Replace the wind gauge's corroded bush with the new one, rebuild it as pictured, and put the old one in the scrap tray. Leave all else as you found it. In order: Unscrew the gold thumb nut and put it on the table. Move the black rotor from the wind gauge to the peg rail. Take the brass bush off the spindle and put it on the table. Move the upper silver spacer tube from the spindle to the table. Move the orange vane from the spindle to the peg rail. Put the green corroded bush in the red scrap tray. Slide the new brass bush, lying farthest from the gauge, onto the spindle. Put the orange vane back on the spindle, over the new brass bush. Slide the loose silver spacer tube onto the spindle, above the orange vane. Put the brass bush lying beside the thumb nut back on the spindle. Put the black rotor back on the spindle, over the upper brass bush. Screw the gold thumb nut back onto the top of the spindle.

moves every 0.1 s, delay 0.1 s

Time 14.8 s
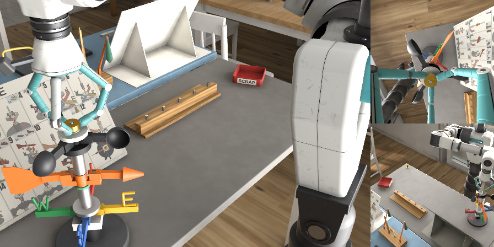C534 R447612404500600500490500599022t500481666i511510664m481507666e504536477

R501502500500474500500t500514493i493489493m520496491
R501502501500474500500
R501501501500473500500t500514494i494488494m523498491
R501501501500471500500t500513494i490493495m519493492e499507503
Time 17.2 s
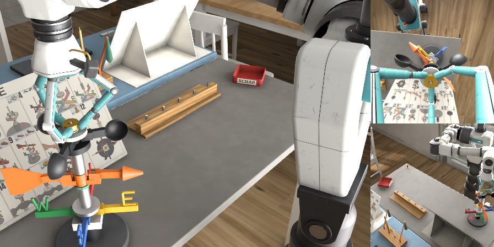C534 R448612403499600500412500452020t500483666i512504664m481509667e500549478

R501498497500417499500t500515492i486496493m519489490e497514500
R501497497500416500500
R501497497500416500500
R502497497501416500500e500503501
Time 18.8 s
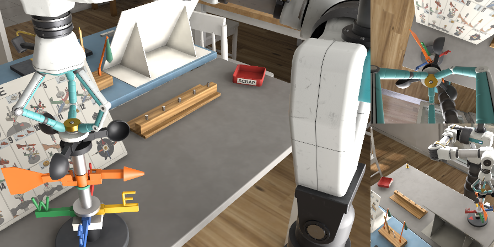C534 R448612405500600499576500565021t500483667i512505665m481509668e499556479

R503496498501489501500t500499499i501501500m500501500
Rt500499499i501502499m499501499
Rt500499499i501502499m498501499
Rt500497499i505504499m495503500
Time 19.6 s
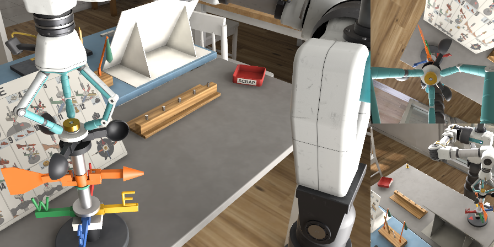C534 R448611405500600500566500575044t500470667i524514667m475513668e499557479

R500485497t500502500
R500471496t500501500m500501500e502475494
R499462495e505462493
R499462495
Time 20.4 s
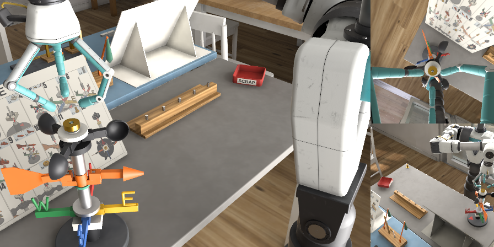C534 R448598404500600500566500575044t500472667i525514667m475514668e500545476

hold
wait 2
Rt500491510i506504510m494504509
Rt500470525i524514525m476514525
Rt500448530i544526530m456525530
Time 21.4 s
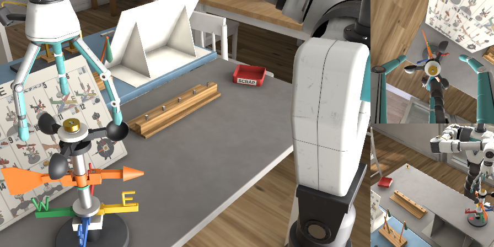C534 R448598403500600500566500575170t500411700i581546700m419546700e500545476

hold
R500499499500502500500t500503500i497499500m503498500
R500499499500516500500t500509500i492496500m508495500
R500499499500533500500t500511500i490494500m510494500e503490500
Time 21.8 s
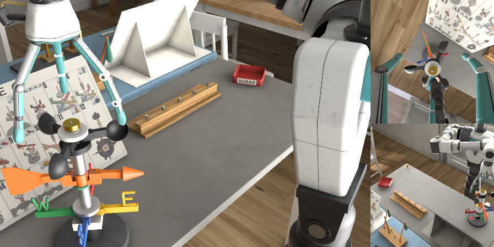C534 R448598404500600500566500575175t500404700i583548700m417548700e500545476

R500499499500552500500t500511500i490494500m510494500
R500499499500566500500t500511500i490494500m510494500
R501499499500574500500t500511500i490494500m510494500e506481499
R500499499500579500500t500511500i490494500m510495500
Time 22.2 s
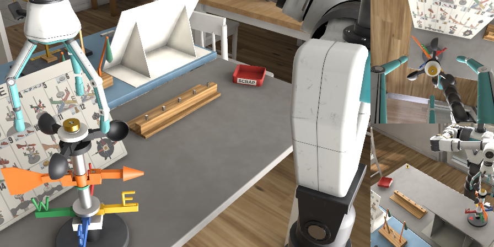C534 R448598404500600500592500540147t500420700i569540700m431540700e501542476

R501499499500580500500t500511500i490494500m510495500e508477498
R500499499500581500500t500511500i490494500m510494500
R500499499500581500500t500511500i490494500m510494500e508476495
R500499499500581500500t500511500i490494500m510494500
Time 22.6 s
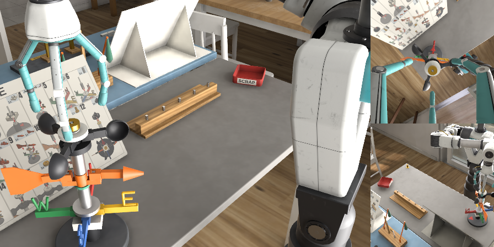C534 R448598404500600500591500459117t500435700i556532700m444533700e504535476

R500499499500581500500t500511500i490494500m510494500e509475493
R501499499500581500500t500511500i490494500m510494500
R500499499500581500500t500511500i490494500m510494500e511474491
R500499498500581500500t500512500i489494500m510494500
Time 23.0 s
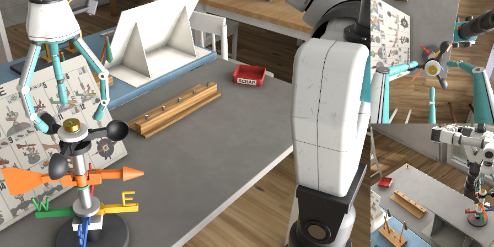C534 R448598404500600500529500404087t500449700i543524700m457525700e506528474

R500499498500581500500t500512500i489494500m511494500e512473488
R501499498500581500500t500512500i489494500m511494500
R501499499500581500500t500507500i495498500m505497500e513471484
R501499499500581500500t500506499i493496499m506496499
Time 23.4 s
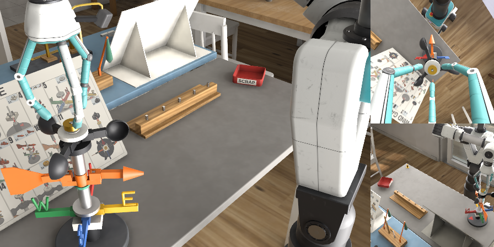C534 R448598404500600500447500415056t500465700i530517700m470517700e510519471

R500500499500581500500i498499500m502499500e515471479
R500501499500581501500t500503499i497498499m503498499
R500503499500581501500t500508499i491495498m509495498e515473474
R500505498500581500500t500500501i499499500m501500500
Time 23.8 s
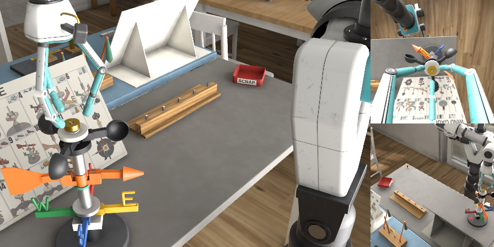C534 R448598404500600500404500473045t500471699i525514699m474515699e514511465

R500506499500581500500t500504499i494496499m507496499e509483479
R500507499500581500500t500497501i504502502m497502502e503493489
R500508499500581500500i503502501m498501501e500499497
R500507499500579501500t500498501e499500497
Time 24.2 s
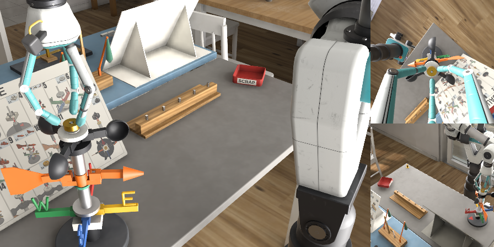C534 R448600404500600500423500564034t500475699i520511699m480511699e518504458

R500506499500573501500m498501500e499501499
R501504498500563501500t500503500i497498500m503498500
R501502499500544500500t500505500i495497500m505497500
Rt500505500
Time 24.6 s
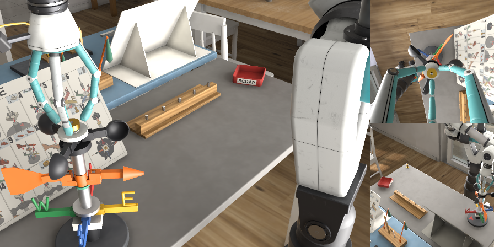C534 R448602404500600500491500600040t500473700i523513700m477513700e518504457

Rt500505500i495498500m505497500
Rt500502499i498499499m502499499
Rt500506498i492496497m508495497
Rt500510497i488493496m514492495
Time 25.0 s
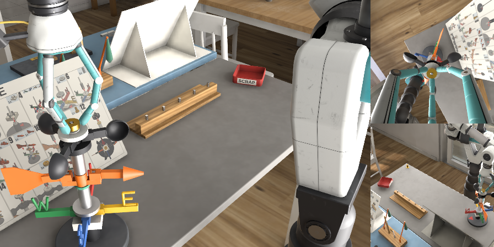C534 R448603404500600500512500599028t500479700i517510700m482510700e518503456

Rt500506498i492495498m510495497
Rt500507498i492495497m511494496
Ri491495497m512493496
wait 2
R500499498500487500500
R500499498500473500500
R501499498500453500500e490517521
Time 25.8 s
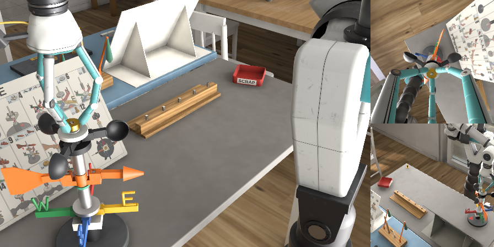C534 R448603404500600500507500600024t500482698i515509698m483509699e518504456

R501499499500438500500
R501499499500427500500e486526527
R501499499500422500500
R501499499500420500500e485530524
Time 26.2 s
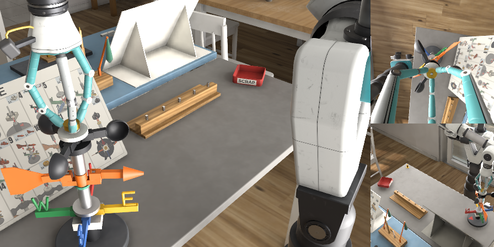C534 R448603404500600500456500590024t500482698i515509698m483509699e515509463

R501499499500420500500
R500499499500419500500e486531519
R500499500500419500500
R500499500500419500500e489528515
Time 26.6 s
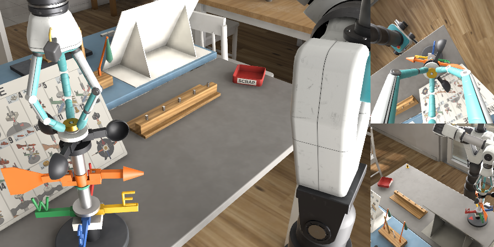C534 R448603403500600500401500516024t500481699i515509698m483509699e510518470

R500499500500419500500t500509497i488495496m513494495
R500499500500419501500t500511497i486494495m515493495
R500499500500419501500t500512496i484493494m516492494e488529509
R499499500500419501500
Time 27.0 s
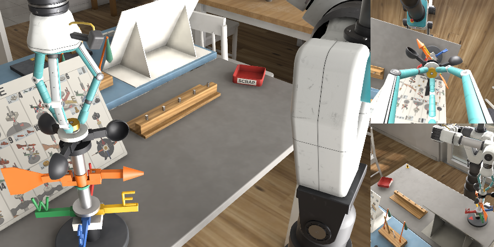C534 R448603404500600499423500436023t500481698i515508698m484509699e507527474

R499499500501419500500m515491494e491523504
R498499499501419500500t500511497
R498499499501419500500
R498499499500420501500e492523503
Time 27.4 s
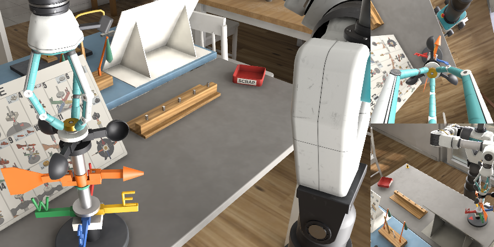C534 R448603404500600500497500400023t500482698i516509698m485510699e504535477

R498499499500419501500
R499499498500419501500e493520501
R499499498501419501500
R499499497501419500500t500509498i483491494m516488494e494518500
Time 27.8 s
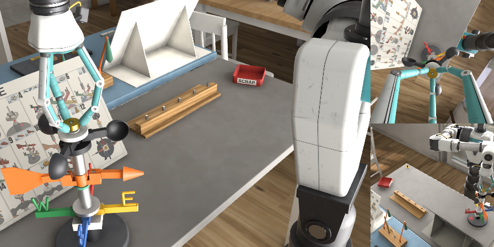C534 R448603404500600500573500432023t500483698i515510698m484510699e502542478

R499499497500419500500
R499499497500419500500e498504500
R499499497500421500500e500499499
R500499497500432501500t500509497i485491494m517490494
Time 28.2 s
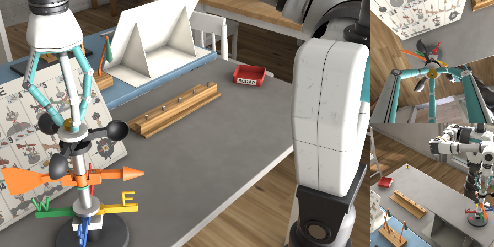C534 R448603404500600500600500499023t500483698i514510698m483510699e500547477

R500499497500446501500t500507498i489493496m513493496
R500500497500466500500t500502499i497498499m505498499
R500499497500481500500t500499500i501500500m500501500
Rt500499500i501501500m499501500
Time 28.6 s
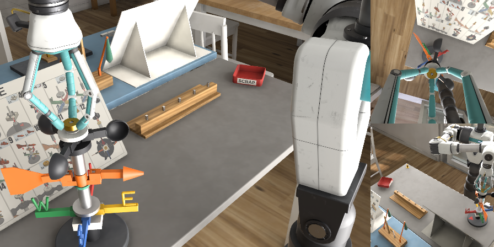C534 R448602404500600500579500561024t500482698i514510699m482510700e500547477

Rt500498500i502501500m499501500
Rt500498500i502501500m498501500
R501500499t500494500i505502500m496502500
Rt500493501i507502501m495503500
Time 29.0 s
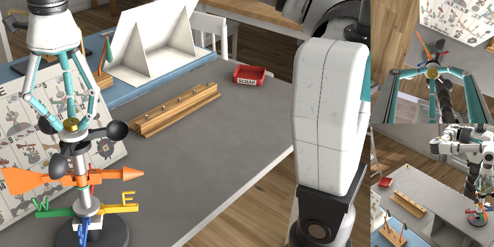C534 R448602404500600500577500564029t500480698i517512699m481511700e500548477

Rt500494501
hold
Rt500498500
Ri501500500
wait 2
R500499498500516500500
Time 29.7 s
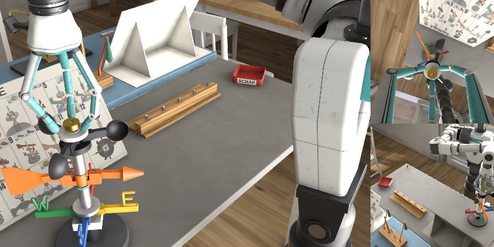C534 R448603404500600500577500564043t500472699i524514700m476514700e500548477

R500499498500533500500e502491499
R500499498500552500500
R501499499500565500500
R501499499500573500500e505484500
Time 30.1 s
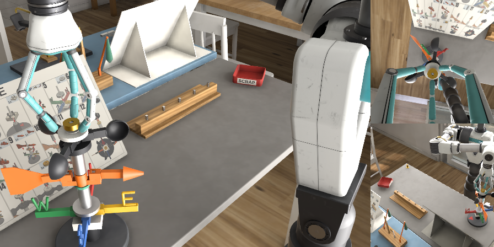C534 R448603404500600500590500543043t500472699i524514700m476514700e501546477

R501499499500577500500
R501499498500578500500e505479496
R500499498500578500500
R500499498500578500500e507478496
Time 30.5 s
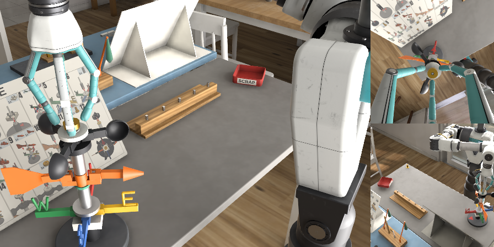C534 R448603404500600500594500467043t500472699i524514700m476514700e502541477

R500499499500579500500
R501499499500579500500e509475495
R500499499500579500500
R501499499500579500500e509475493
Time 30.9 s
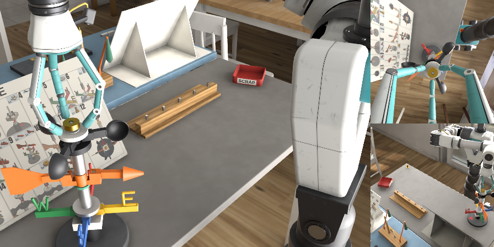C534 R448603404500600500540500408043t500472699i524514700m476514700e504534476

R501499499499579500500
R500499498499579500500e510474490
R500499498499579500500
R500499499500579500500e511473486
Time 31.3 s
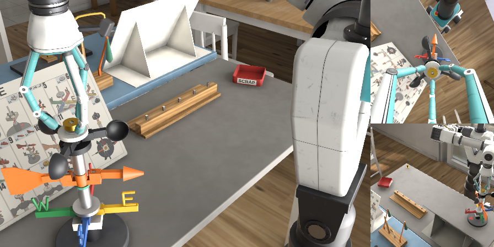C534 R448603404500600500459500409043t500472699i524514700m476514700e507526474

R500499499500578500500
R500499499500578500500e512472482
R500499498500578500500
R500499498500579500500e513472478
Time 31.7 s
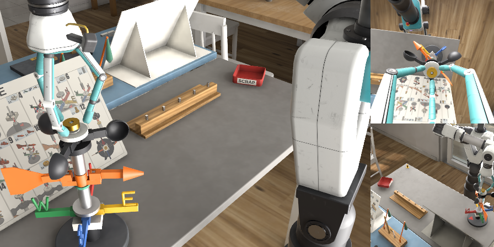C534 R448603404500600500409500459043t500472699i524514700m476514700e511518469

R500499498500579500500
R501499499500579500500e515473474
R501499499500579500500
R500498499500579501500e510484482
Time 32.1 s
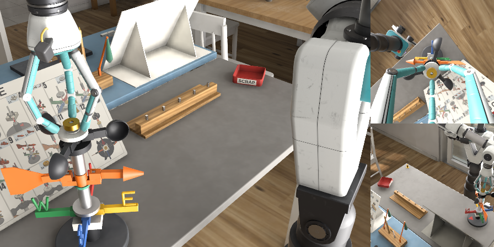C534 R448603404500600500413500549043t500472699i524514700m476514700e515509462

R500498499500577501500e505492491
R500499499500571500500
R500499499500561500500t500502500i497499500m503498500
R501499499500543500500t500508500i495497500m505497500
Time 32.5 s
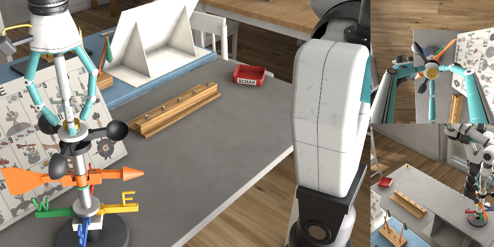C534 R448602404500600500475500597043t500472699i524514700m476514700e518504458

Rt500510500
Rt500505500i495497500m505497500
Rt500499500i499500500m501500500
Rt500504499i494497498m506497498
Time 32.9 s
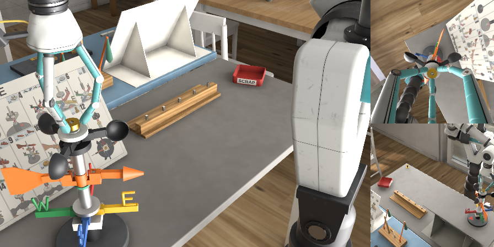C534 R448602404500600500512500599029t500480699i519511700m481511700e519502455

Rt500510497i488493496m512493496
Rt500514496i483490494m517490494
R500499499t500509497i490494496m512493496
Ri491495497
Rt500508498
